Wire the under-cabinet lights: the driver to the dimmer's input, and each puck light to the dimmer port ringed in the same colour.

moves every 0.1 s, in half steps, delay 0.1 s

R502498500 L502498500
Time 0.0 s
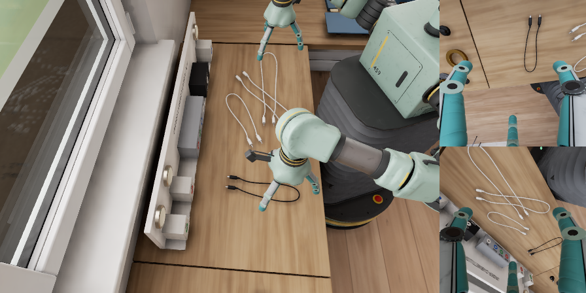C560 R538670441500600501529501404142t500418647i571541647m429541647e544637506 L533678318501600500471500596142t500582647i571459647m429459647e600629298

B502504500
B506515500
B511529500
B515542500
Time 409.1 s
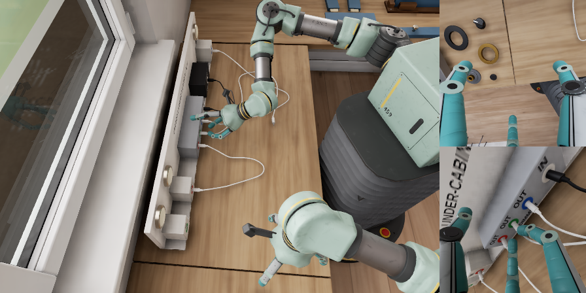C560 R482726395422563498563578499062t500417646i515509646m485509646e536655459 L530678276501600500471500596142t500582647i571459647m429459647e597629256

R556498514488458504500
R560500516488454506500e555532604
R562502516488452508500 Le494502504
R560504518486452508500e569540602
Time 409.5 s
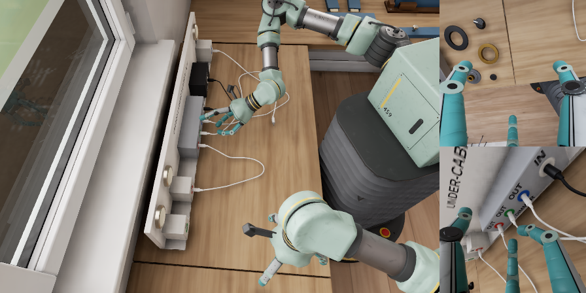C560 R491727397423560476560580509062t500417646i515509646m485509646e544659474 L530678277501600500471500596142t500582647i571459647m429459647e597630257

R556500518486452510500
R554504520486452510500
R552500520488452512500
R552498520488452512500
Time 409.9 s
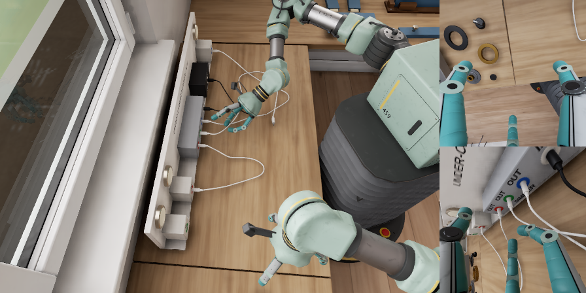C560 R499727399429554456553583516062t500417646i515509646m485509646e552663486 L530678277501600500471500596142t500582647i571459647m429459647e597630257

R554496520490452512500
R556492520492452512500
R560490522494452512500
R564490522498450510500
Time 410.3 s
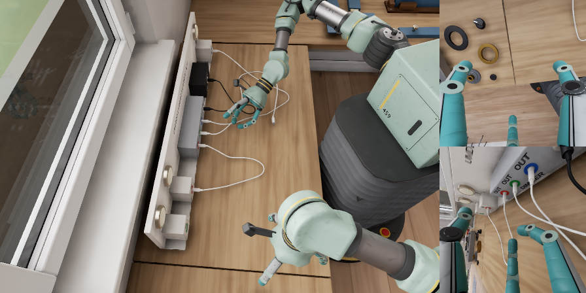C560 R508726402441546434540588525062t500417646i515509646m485509646e567666499 L530678277501600500471500596142t500582647i571459647m429459647e597630257

R568492522500450510500
R570492522504452510500
R572496524506454508500
R572502526510454506500
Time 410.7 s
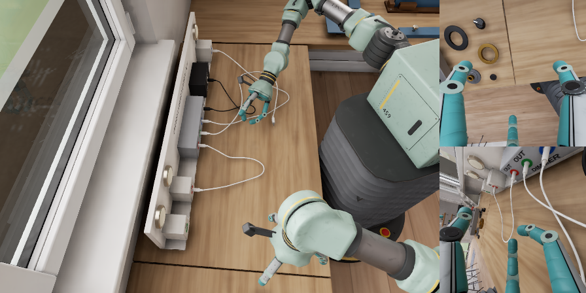C560 R520726406458545421527589536062t500417646i515509646m485509646e577665505 L530678277501600500471500596142t500582647i571459647m429459647e597630257

R572510526514454504500
R572520528520456502500
R570530532524458502500
R566538536526460500500
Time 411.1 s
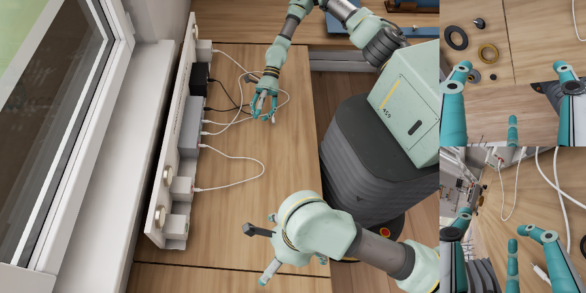C560 R530728410475549417516587546062t500417646i515509646m485509646e581665507 L530678277501600500471500596142t500582647i571459647m429459647e597630257

R562544536528462498500
R554546534528466498500
R546544530526470496500
R536536524520476498500
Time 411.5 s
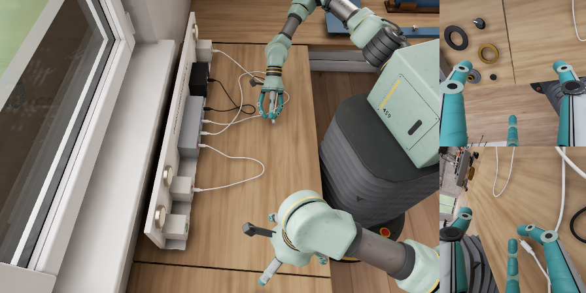C560 R540736416493562422505578562062t500417646i515509646m485509646e585666509 L530678277501600500471501596142t500582647i571459647m429459647e597630257

R526526518516482498500
R516514510
hold
hold
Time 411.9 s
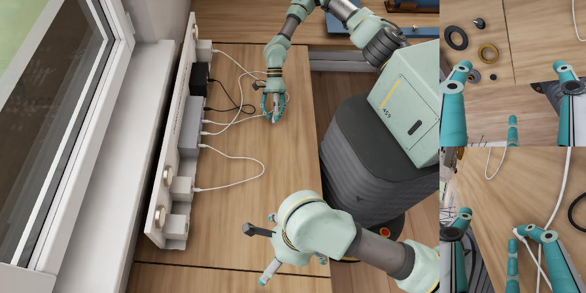C560 R543740419499567426501574567062t500417646i515509646m485509646e584666509 L530678277501600500471501596142t500582647i571459647m429459647e597630257

R504498500
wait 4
R504496496
hold
hold
hold
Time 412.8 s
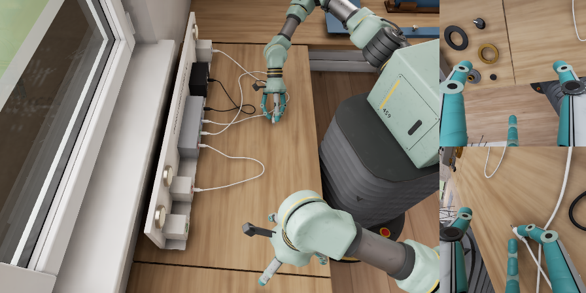C560 R544741419499568426501574568062t500417646i515509646m485509646e584666509 L530678277501600500471501596142t500582647i571459647m429459647e597630257

hold
Rt500509500
hold
Rt500510500
Rt500507500
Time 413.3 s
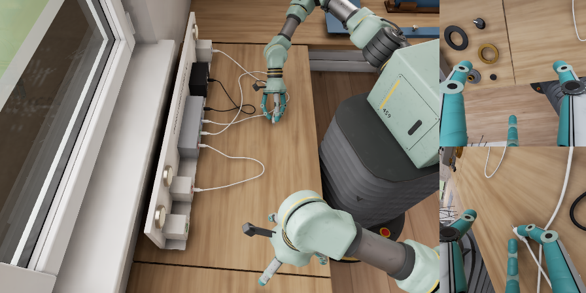C560 R544741419499568426501574568056t500426647i515509646m485509646e584666509 L530678277501600500471501596142t500582647i571459647m429459647e597630257

hold
R502496500
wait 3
R502498500
R502502500
R502506500
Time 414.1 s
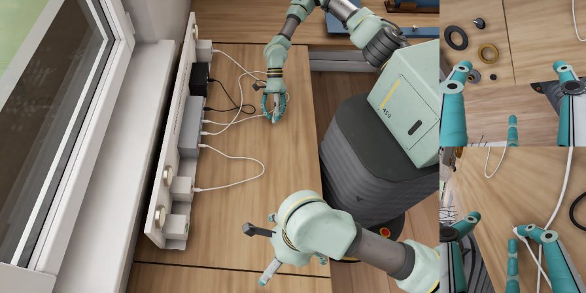C560 R544740419499568426501574568052t500432647i515509646m485509646e584666509 L530678277501600500471501596142t500582647i571459647m429459647e597630257

R502506500
R502506500e492502496
R500506498
R500506500
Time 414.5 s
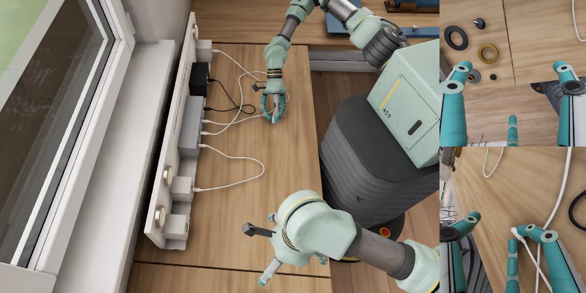C560 R544742419499568426501574568052t500432647i515509646m485509646e583666508 L530678277501600500471501596142t500582647i571459647m429459647e597630257

R500504500
hold
hold
hold
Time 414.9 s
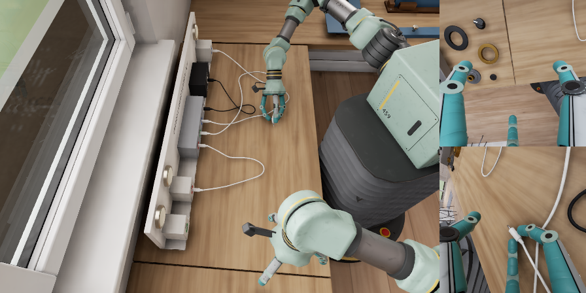C560 R543743419499568426500574568052t500432647i515509646m485509646e582666508 L530678277501600500471501596142t500582647i571459647m429459647e597630257

hold
hold
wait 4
R504498498
R504500500
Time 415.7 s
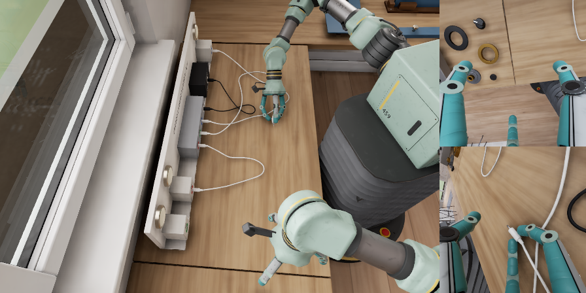C560 R543743419499568426501574568052t500432647i515509646m485509646e582666508 L530678277501600500471501596142t500582647i571459647m429459647e597630257

hold
R504500500m500500501
Ri499501501m500501502
Ri499502501m499502502
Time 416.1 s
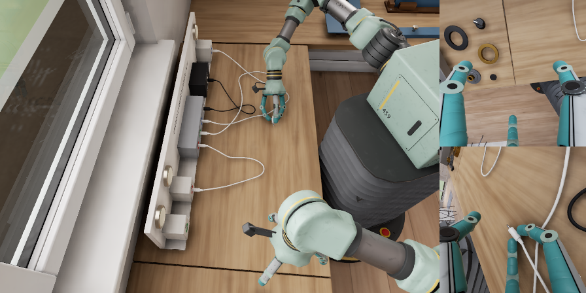C560 R543743419499568426501574568051t500432647i515508646m486507646e582666508 L530678277501600500471501596142t500582647i571459647m429459647e597630257

Ri498504502m498504502
Ri498505502m497505502
Ri491499500m508498500
Ri489498499m510497499
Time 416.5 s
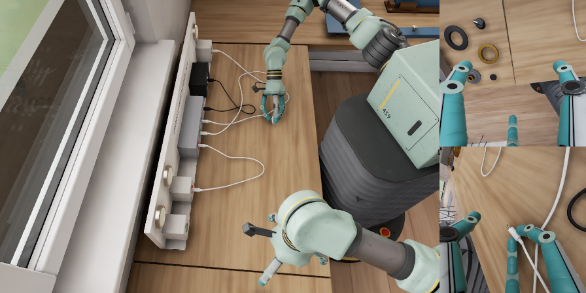C560 R543743419499568426500574568049t500432647i512507648m486507647e582666508 L530678277501600500471500596142t500582647i571459647m429459647e597630257

Ri488497497
Ri486497495
Ri487498494m508500497
Ri488499495m508501497
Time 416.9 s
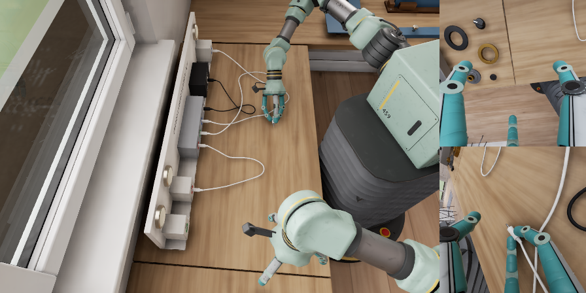C560 R543744419499568426501574568045t500432647i509504648m487504649e582666508 L530678277501600500471501596142t500582647i571459647m429459647e597630257

Ri489499495
hold
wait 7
R504494498
R504492498
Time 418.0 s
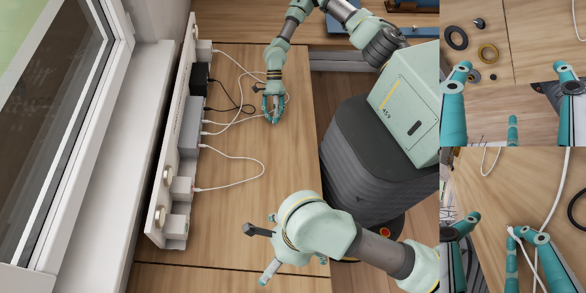C560 R543744419499568426501574568045t500432647i509504648m487505648e582666508 L530678277501600500471501596142t500582647i571459647m429459647e597630257

R504486498
R502480498
R502470498
R500464498
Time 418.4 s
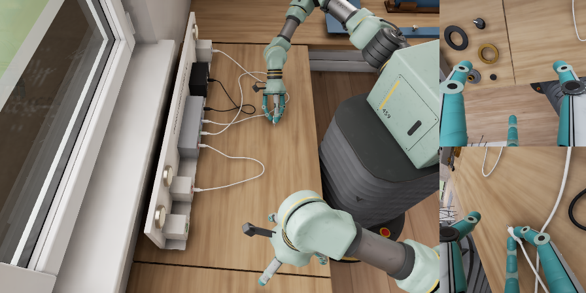C560 R544741419499568426501574568046t500432647i509505648m486505649e584667509 L530678277501600500471501596142t500582647i571459647m429459647e597630257

R500468500
hold
R502490500
hold
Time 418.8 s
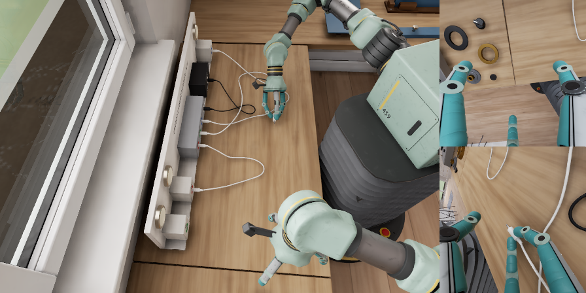C560 R543738419499568426501574568046t500432647i509505648m486505649e586667509 L530678277501600500471501596142t500582647i571459647m429459647e597630257

hold
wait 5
B501503500
B505514500
B511529500
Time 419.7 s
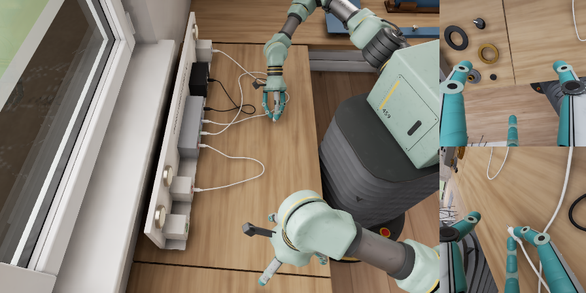C560 R543738419499568426501574568046t500432647i509505648m486505649e586667509 L530678277501600500471501596142t500582647i571459647m429459647e597630257

B515540500
B516543500
B514537500
B509523500
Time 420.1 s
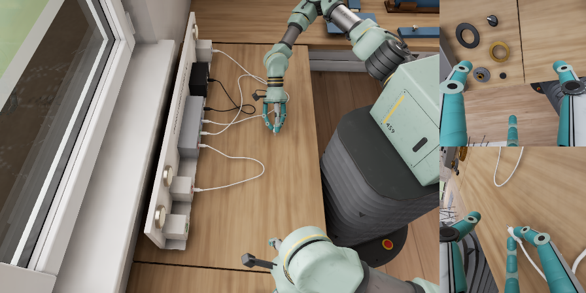C560 R542738399499568427500573568046t500432647i509505648m486506649e584667489 L529679256501600500470500596142t500582647i571459647m429459647e596631237

R502500512498502500500
R502500514
hold
R502496498
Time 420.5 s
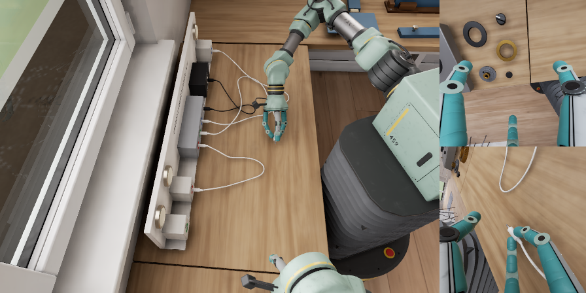C560 R542738396499568426501574568046t500432647i509505648m486506649e585668487 L529678255501600500471501596142t500582647i571459647m429459647e596630235

hold
hold
hold
hold
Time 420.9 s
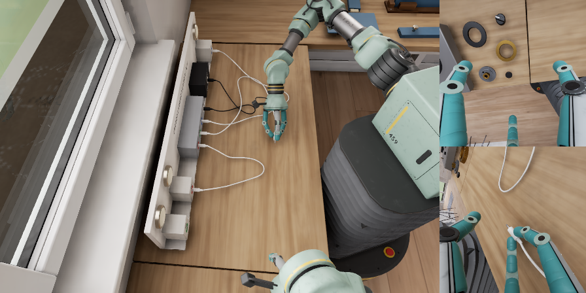C560 R542738396499568427501573568046t500432647i509505648m486506649e584667487 L529678254501600500471500596142t500582647i571459647m429459647e596631235

hold
hold
hold
hold
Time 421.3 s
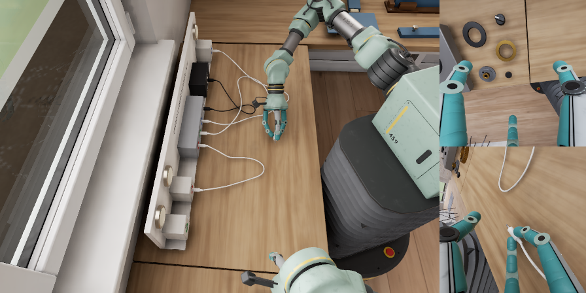C560 R542738397499568426501574568046t500432647i509505648m486506649e584667487 L529678255501600500471501596142t500582647i571459647m429459647e596630235

R496490490498502500500
R488486480496504500500
R482482466492504500500
R478482458492506500500e456490480
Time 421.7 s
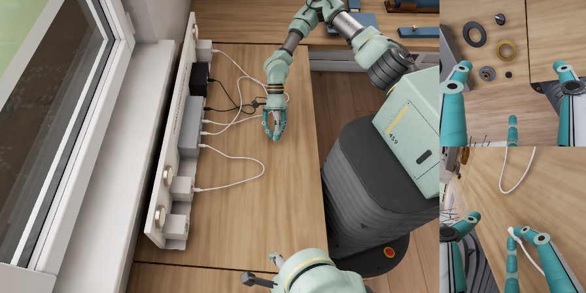C560 R541737395498567426502574567046t500432647i509505648m486506649e583667487 L529678254501600500471501596142t500582647i571459647m429459647e596630235

R478482452490506498500
R478484450490506498500e454500476
R478486444490506498500e450502472 Le496498500
R478490438490506498500
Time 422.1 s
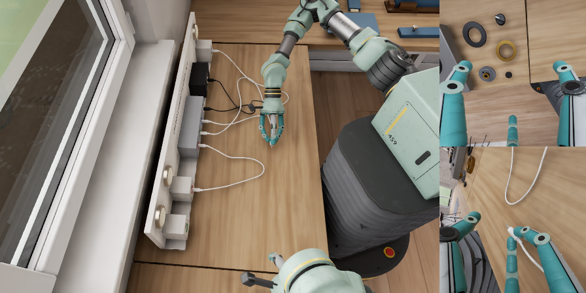C560 R537735387497563422505578563046t500432647i509505648m487506649e575665483 L529678254501600500471501596142t500582647i571459647m429459647e596631235

R480494432490508496500e442508464
R482500428490508496500
R482498428492508496500
R482496430492508496500e442506456
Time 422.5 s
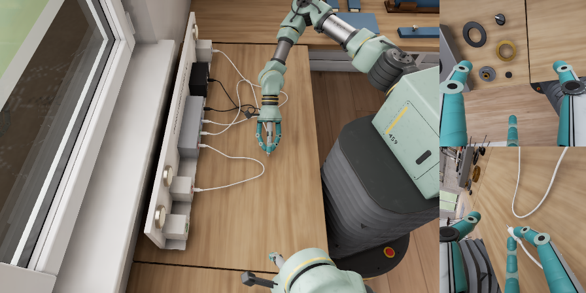C560 R533734377495559419509581558046t500432647i509505648m487506649e566666477 L529678254501600500471501596142t500582647i571459647m429459647e596631235

R484496430492510496500 Le496498500
R484498428494510496500e438496448
R484498428494512498500
R484502428496512498500
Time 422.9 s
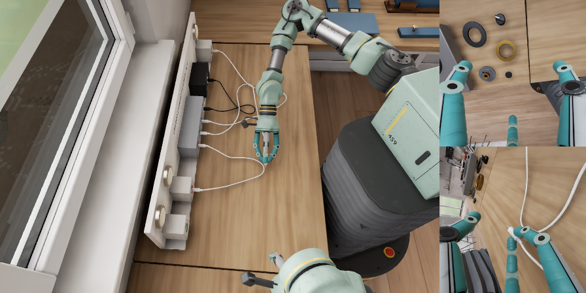C560 R530734366492556418514583555046t500432647i509505648m487506649e556665469 L529678254501600500471500596142t500582647i571459647m429459647e596631235

R484498430496512500500
R484498430498512500500
R484498432498512500500e431452402
R482498434500514500500e439462404
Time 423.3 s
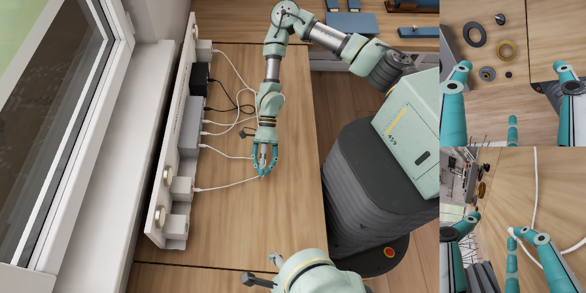C560 R528734356488554417517583552046t500432647i509505648m487506649e548659459 L529678254501600500471501596142t500582647i571459647m429459647e596631235

R482498434500514502500
R482500434502516502500e453482412
R482500434502516504500
R482498434502516504500e465494416
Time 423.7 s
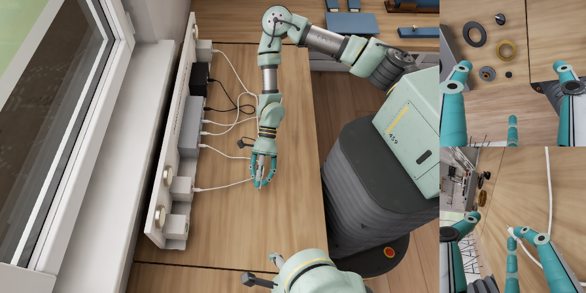C560 R524735344481554418522584550046t500432647i509505648m487506649e537653441 L529678254501600500471500596142t500582647i571459647m429459647e596630234

R484498432502516504500e469498418
R486498432502516502500e473504422
R486496430502516502500e475506422
R484496428502516502500e477508422
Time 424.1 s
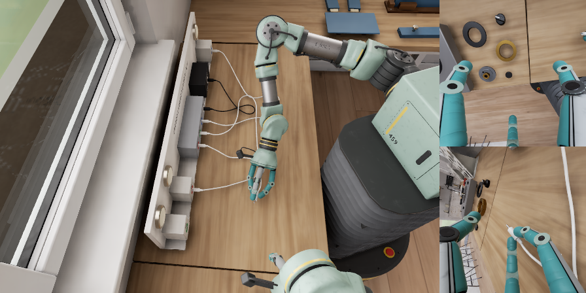C560 R521735334474555420524583550046t500432647i509505648m487506649e533653431 L529678254501600500471500596142t500582647i571459647m429459647e596631235

R486494428502516502500e481508422
R488494428504516500500e482510424
R488492430504516500500
R486490432504516500500e488510430
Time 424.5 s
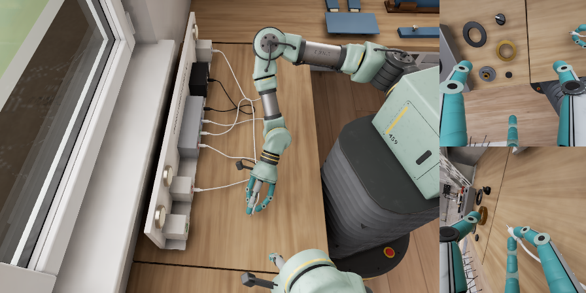C560 R518734321466556424529583548046t500432647i509505648m487506649e529654416 L529678254501600500471500596142t500582647i571459647m429459647e596630235

R488494434504514500500e492512432
R488496436504514498500
R488496434504514498500
R484494434506516498500
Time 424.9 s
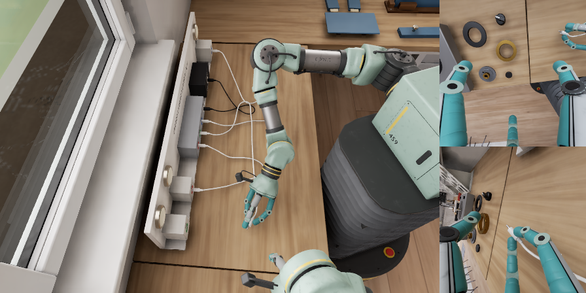C560 R516734312462558428532581548046t500432647i509505648m487506649e529655408 L529678254501600500471500596142t500582647i571459647m429459647e596631235

R482494434506518498500e503494414
R478494438506518498500e505500422
R476492444506516498500
R474492450506514500500
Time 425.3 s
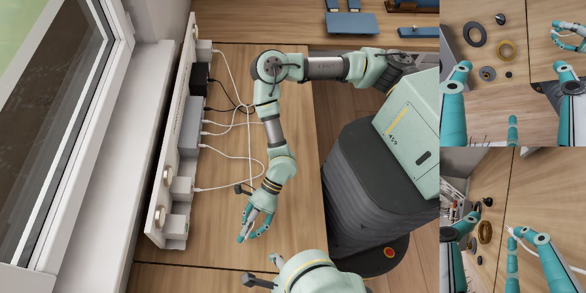C560 R513734302456560434538580547046t500432647i509505648m487506649e529653395 L529678254501600500471500596142t500582647i571459647m429459647e596630235

R474488456506514500500e512488434
R476486458506514502500e510494442
R476486462506512502500e510500450
R478488468506512502500
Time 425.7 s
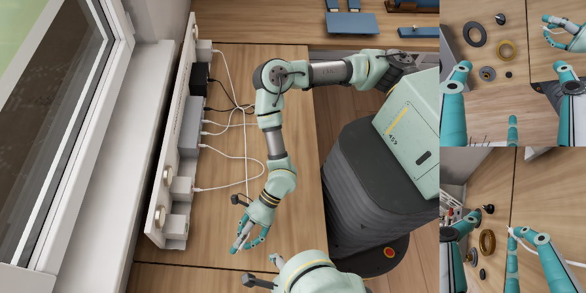C560 R508733294451563439542578547046t500432647i509505648m487507649e530652385 L529678254501600500471500596142t500582647i571459647m429459647e596630235

R484492480e506506472
hold
hold
hold
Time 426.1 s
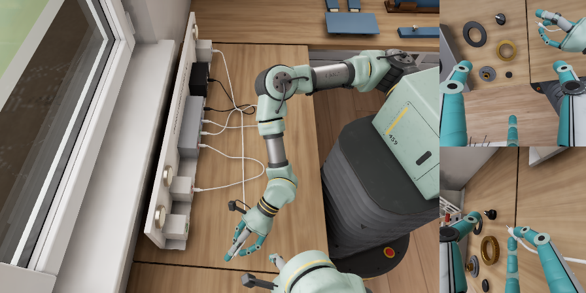C560 R505731289448564444544577547046t500432647i509505648m487507649e532651380 L529678254501600500471500596142t500582647i571459647m429459647e596630235

hold
hold
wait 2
R502498504
R500498506
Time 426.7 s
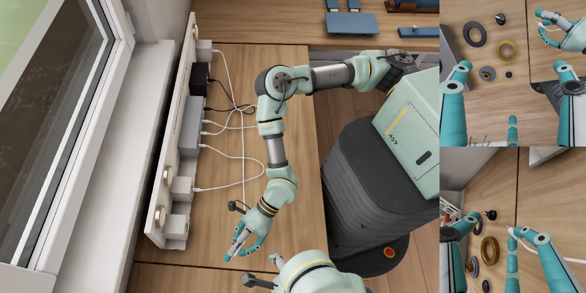C560 R505731289448564444543577547046t500432647i509505648m487507649e532652380 L529678254501600500471500596142t500582647i571459647m429459647e596630235

hold
hold
hold
hold
hold
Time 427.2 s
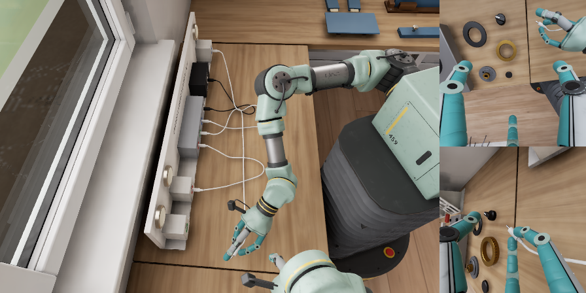C560 R505732290448564444544577547046t500432647i509505648m487507649e531652380 L529678254501600500471500596142t500582647i571459647m429459647e596630235

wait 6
R500498504500504500500
R496498508500508500500
R490498512500518500500
R484498516500526500500
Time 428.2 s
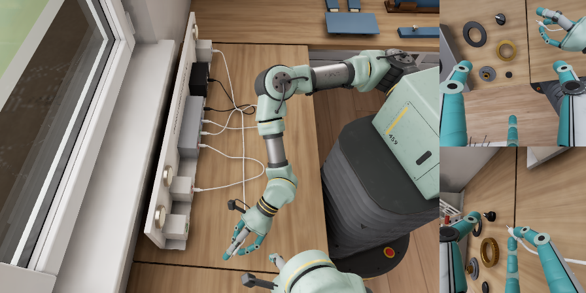C560 R504732290446564445545577546045t500432647i509505648m487507649e531652380 L529678254501600500471500596142t500582647i571459647m429459647e596630235

R478498518500534500500
R474498522500538500500e502518482
R472498524500540500500e500528486
R470498526500542500500
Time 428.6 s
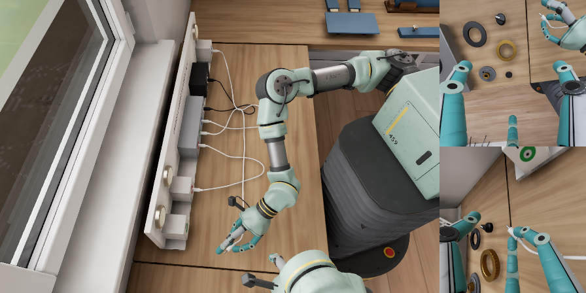C560 R499732294436564457553577536045t500432647i508505648m487507649e532654377 L529678254501600500471500596142t500582647i571459647m429459647e596630235

R470498526500542502500
R470496526500542502500
R468496524500542502500
R468496522500544500500
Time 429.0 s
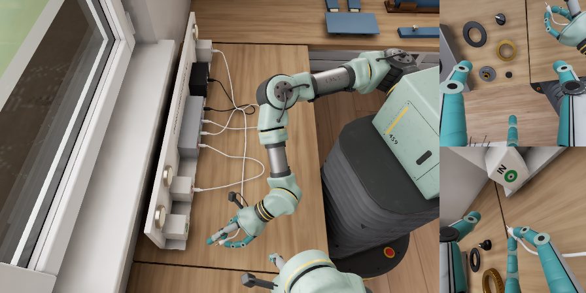C560 R495732297429564471559577524045t500432647i508505648m487507649e533655375 L529678254501600500471500596142t500582647i571459647m429459647e596630235

R468496520500544500500
R466496520500544500500
R466496520500542500500
R464496520500542500500
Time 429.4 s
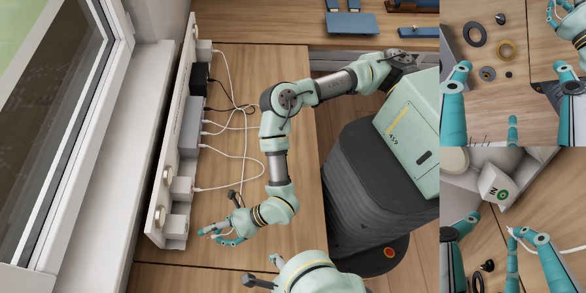C560 R488732301424564491564577508045t500432647i508505648m487507649e535657368 L529678254501600500471500596142t500582647i571459647m429459647e596630235

R464496520500542500500
R464496518500542500500
R466496514500534500500
R470494512500524500500
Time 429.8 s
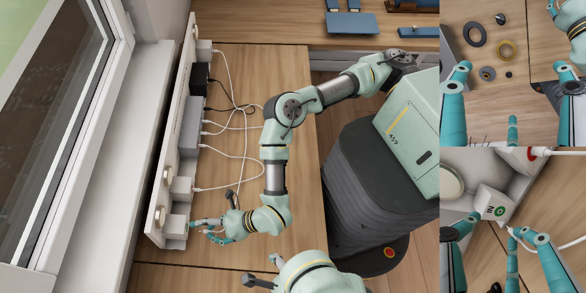C560 R482732304424564506564577495045t500432647i508505647m487507649e537659363 L529678254501600500471500596142t500582647i571459647m429459647e596630235

R476496510
R482496510
R490496506500502502500
hold
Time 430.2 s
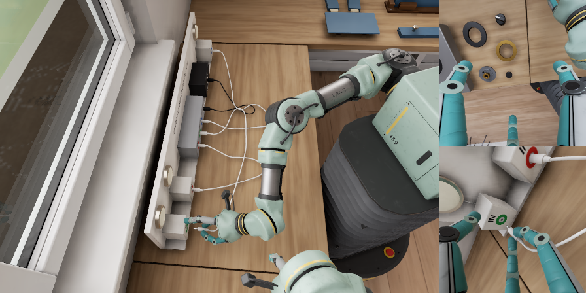C560 R478732305424564512563577490045t500432647i508504647m487507649e538661360 L529678254501600500471500596142t500582647i571459647m429459647e596630235

hold
hold
hold
hold
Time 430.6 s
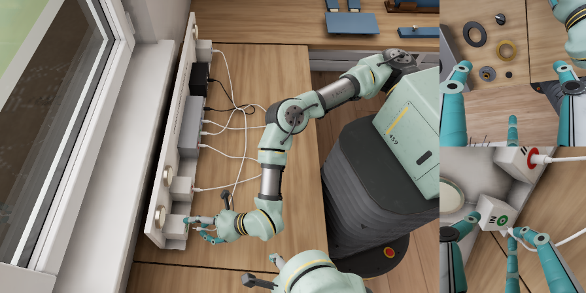C560 R478731305424564512563577490045t500432647i508504647m487507649e538662360 L529678254501600500471500596142t500582647i571459647m429459647e596630235

hold
hold
hold
hold
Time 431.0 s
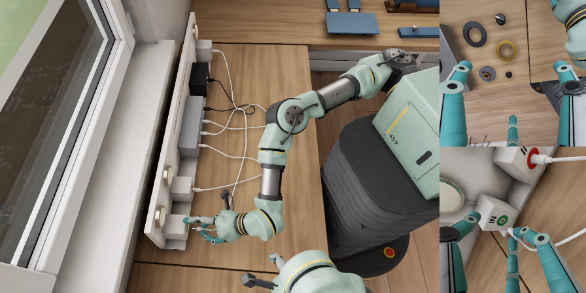C560 R478732305424564512563577490045t500432647i508504647m487507649e538662360 L529678254501600500471500596142t500582647i571459647m429459647e596630235

hold
Ri490499496
Ri489498496
hold
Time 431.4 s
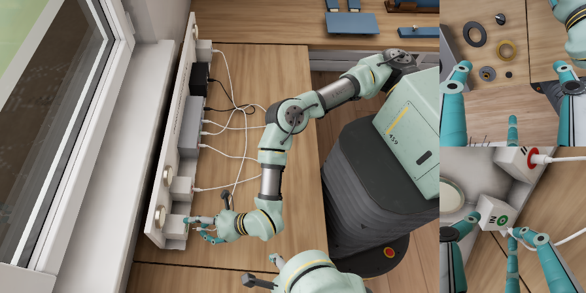C560 R478732305424564512563577490044t500432647i507504647m487507649e538662360 L529678254501600500471500596142t500582647i571459647m429459647e596630235

hold
hold
hold
hold
